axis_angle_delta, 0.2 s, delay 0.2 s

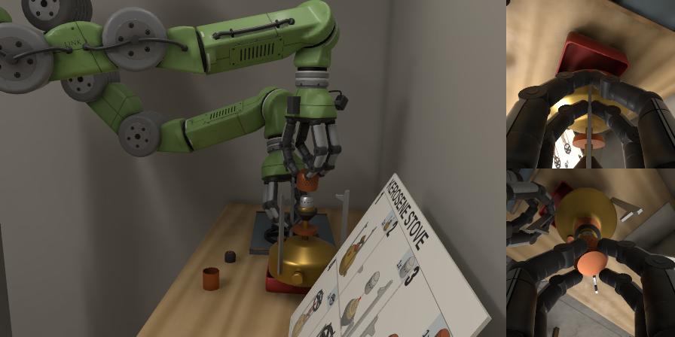R 643 11 235, 1 -5 -100, 70 -71 4, 8, tips 20 -9 144, 18 15 146, -18 17 147, -18 -17 145. L 608 96 100, 14 -35 -93, 93 38 0, 0, tips 19 4 145, 18 -6 146, -18 -7 146, -18 6 147. Base. Camera 622 -833 427, -9 97 -22, 99 10 2

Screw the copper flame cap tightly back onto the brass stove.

right position: 0.1 0.4 -0.7; rotation: -0.47 -0.12 -0.88 15.5; gripper: 0.0; thumb: -0.2 1.9 -1.1; index: 0.9 -3.4 -2.1; middle: 0.0 -3.6 -2.2; ring: 0.0 3.7 -2.1
left position: 0.0 0.0 0.1; rotation: -0.84 -0.28 -0.47 0.1; thumb: 0.0 -2.4 -1.5; index: 0.0 3.4 -2.4; middle: 0.0 3.6 -2.6; ring: 0.0 -3.8 -2.7
base: 0.0 0.0 0.0
